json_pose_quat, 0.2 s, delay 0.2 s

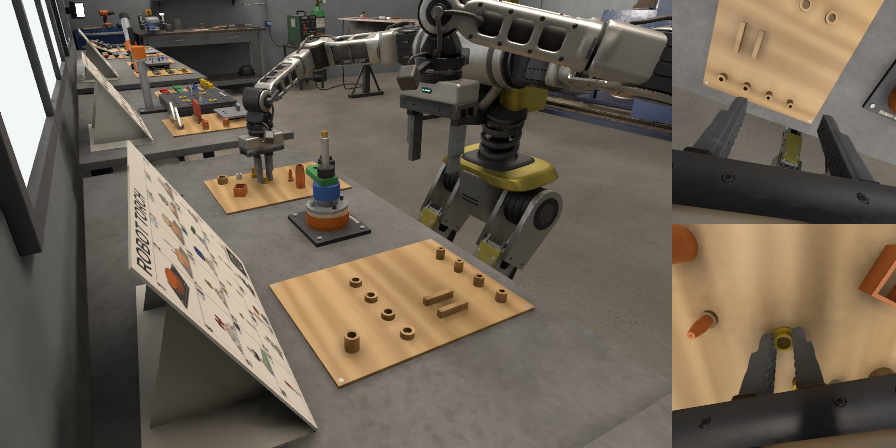R 457 -321 802, 0 0 -100, 99 17 0, 17. L 371 287 1010, 0 0 -100, 17 -99 0, 70. Base. Camera 814 836 1236, -40 -81 -44, -89 45 -2
{"right": {"position": [0.457, -0.321, 0.802], "rotation": [0.000, -0.644, -0.765, 0.000], "gripper": 0.017}, "left": {"position": [0.371, 0.287, 1.010], "rotation": [0.001, 0.996, 0.086, 0.001], "gripper": 0.070}, "base": [0.000, 0.000, 0.000]}

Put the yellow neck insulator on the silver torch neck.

{"right": {"position": [0.453, -0.282, 0.842], "rotation": [0.000, -0.641, -0.768, 0.000], "gripper": 0.000}}
